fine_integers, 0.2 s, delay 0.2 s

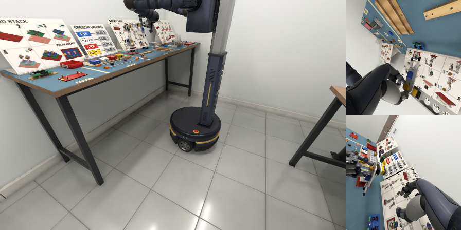R 700 -163 1103, 15 21 -97, 56 79 26, 34, tips 15 23 124, 23 71 125, 6 71 125, -10 40 66, -21 39 60. L 610 -28 1081, 100 0 0, 0 90 44, 9, tips 13 -30 124, 15 -63 125, 7 -44 63, -10 -42 57, -22 -41 51. Base. Camera -370 1203 1127, 39 -73 -55, -88 -48 2
69975,-16266,110342,9194,28984,3789,3356,1461,2266,12420,2349,7110,12513,641,7132,12491,-961,4014,6593,-2149,3936,5977,61015,-2779,108127,3605,15412,3612,859,1265,-2987,12403,1538,-6253,12499,675,-4440,6302,-960,-4164,5662,-2185,-4130,5089,0,0,0

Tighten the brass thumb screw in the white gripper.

69970,-16107,110281,9186,28988,3765,3353,1456,2278,12416,2347,7043,12513,640,7135,12487,-962,4015,6639,-2134,3937,5986,60996,-2654,108162,-2785,15551,-2792,1383,1265,-2587,12403,1538,-6553,12499,673,-4413,6493,-960,-4049,5861,-2185,-4029,5189,5,1,-7
